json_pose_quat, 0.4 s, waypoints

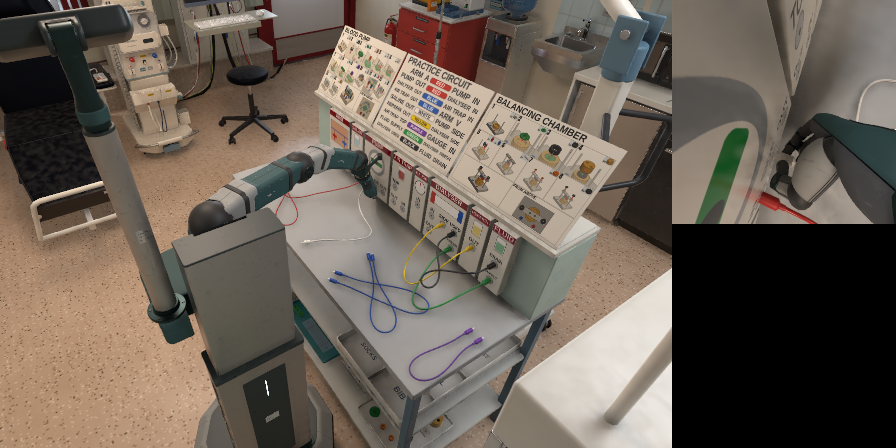R 358 -739 913, 65 -51 -56, -63 6 -78, 0, tips 18 37 105, 18 58 107, 6 45 62. Base. Camera -853 194 1978, 65 -41 -64, -53 -85 0
{"arm": {"position": [0.358, -0.739, 0.913], "rotation": [0.128, -0.518, 0.715, -0.452], "gripper": 0.000, "thumb": [0.018, 0.037, 0.105], "index": [0.018, 0.058, 0.107], "middle": [0.006, 0.045, 0.062]}, "base": [0.000, 0.000, 0.000]}

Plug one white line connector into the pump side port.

{"arm": {"position": [0.358, -0.749, 0.918], "rotation": [0.129, -0.518, 0.711, -0.458], "thumb": [0.021, 0.054, 0.094], "index": [0.022, 0.040, 0.095], "middle": [0.006, 0.045, 0.063]}, "base": [0.000, 0.000, -0.001]}
